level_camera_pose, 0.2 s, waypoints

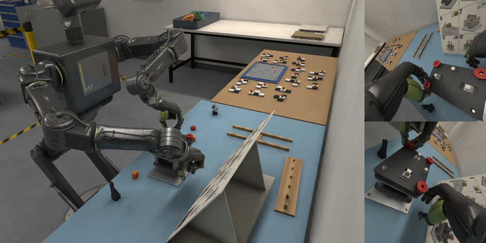R 6 615 721, 0 100 0, 58 0 81, 29, tips 15 25 125, 24 69 126, 6 69 126, -10 40 66, -21 39 60. L -50 540 885, 1 100 0, -92 1 -39, 17, tips 16 -31 124, 23 -64 126, 6 -63 125, -10 -40 62, -21 -40 56. Base. Camera 673, -1 50 87, 100 2 0
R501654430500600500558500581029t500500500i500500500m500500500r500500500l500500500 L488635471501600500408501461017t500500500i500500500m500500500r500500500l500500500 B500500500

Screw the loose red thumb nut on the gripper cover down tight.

R502654430500600500559500581029l499500500 L488635471501600500406501535003t501486496i499508498m500505499r500500496l500500497
